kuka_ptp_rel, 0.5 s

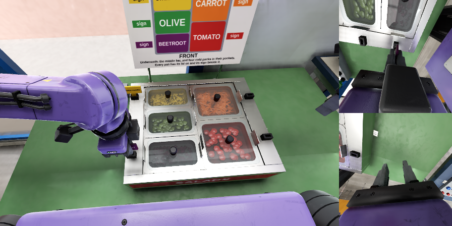R joints 122 102 84 118 30 156 -79, 338 -471 993, 0 0 -100, 50 -87 0, 40. L joints 123 45 84 141 -30 -100 33, 268 96 959, -1 0 -100, -100 0 1, 8. Torso joints 656. Base. Head -4 58. Camera 119 -5 1357, 53 -4 -85, -7 -100 0

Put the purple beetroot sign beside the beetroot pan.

L: PTP_REL {A1 -1.07, A2 -0.29, A3 -0.90, A4 0.49, A5 -2.30, A6 1.12, A7 0.04}
L: GRIP(0.5)
